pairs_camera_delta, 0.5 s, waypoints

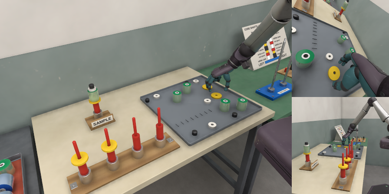R 368 -42 1099, 6 84 54, -99 -2 15, 61, tips 15 8 124, 24 85 125, 6 85 125, -10 40 66, -22 39 59. Base. Camera 628, -7 -84 -53

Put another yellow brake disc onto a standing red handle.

position x=+0 y=+28 z=+19 grip=+1 thumb thumb_x=+0 thumb_y=+0 thumb_z=+0 index index_x=+0 index_y=+0 index_z=+0 middle middle_x=+0 middle_y=+0 middle_z=+0 ring ring_x=+0 ring_y=+0 ring_z=+0 little little_x=+0 little_y=+0 little_z=+0
